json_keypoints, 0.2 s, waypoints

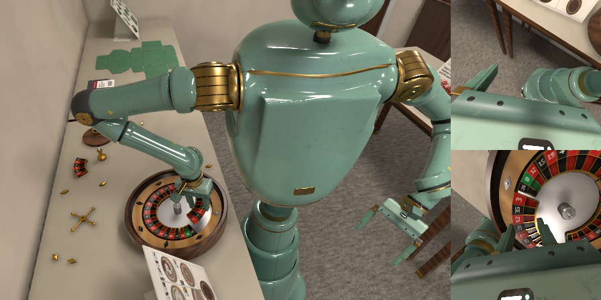R 17 -285 948, 7 12 -99, -43 -89 -14, 45. L 266 194 1026, 27 -58 -77, -90 -43 0, 110. Base. Camera 600 -306 1754, -72 13 -68, 15 99 3
{"right": {"points": [9.5, -300.1, 1067.3, 31.4, -256.5, 952.9, 3.4, -314.4, 943.9]}, "left": {"points": [233.8, 263.9, 1117.9, 207.4, 166.5, 1026.0, 325.0, 222.0, 1025.4]}, "base": [0.0, 0.0, 0.000]}

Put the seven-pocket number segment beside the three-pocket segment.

{"right": {"points": [8.5, -292.9, 1047.8, 27.8, -252.0, 933.3, 5.1, -301.4, 925.0]}, "left": {"points": [234.9, 263.8, 1117.9, 208.4, 166.5, 1026.0, 326.0, 221.9, 1025.4]}, "base": [0.0, 0.1, 0.000]}
